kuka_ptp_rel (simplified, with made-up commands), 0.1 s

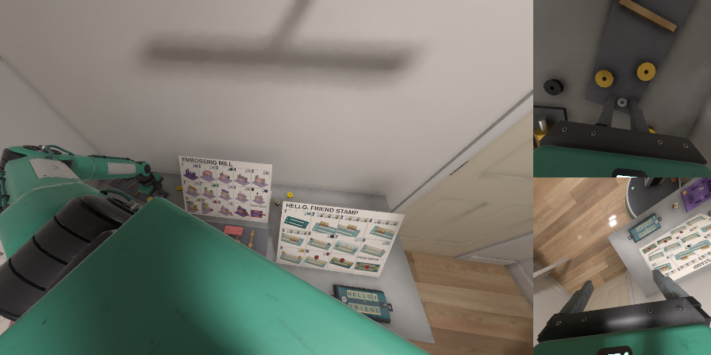R joints 48 77 -24 126 -83 114 -134, 406 -410 495, 0 0 -100, 0 100 0, 110. L joints 11 79 -63 60 110 -40 -105, 300 783 23, 1 0 -100, 96 28 0, 27. Torso joints 841. Base. Head 29 52. Camera 120 37 825, 54 30 -78, 48 -88 0

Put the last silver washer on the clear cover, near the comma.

L: PTP_REL {A1 -0.04, A2 -0.10, A3 0.02, A4 -0.17, A5 0.07, A6 0.01, A7 -0.14}
